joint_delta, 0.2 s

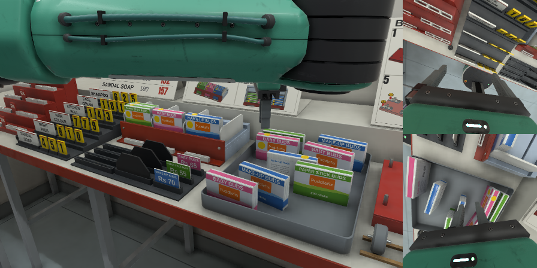R joints 69 82 -72 102 -93 85 95, 512 -535 971, 4 2 -100, 97 25 4, 27. L joints 76 45 -57 107 87 -115 58, 557 248 1102, 0 0 -100, 0 -100 0, 110. Torso joints 658. Base. Camera -194 -627 1226, 87 32 -38, 33 -94 -5

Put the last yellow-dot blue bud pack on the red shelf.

R487538504475510497604500 B500500500
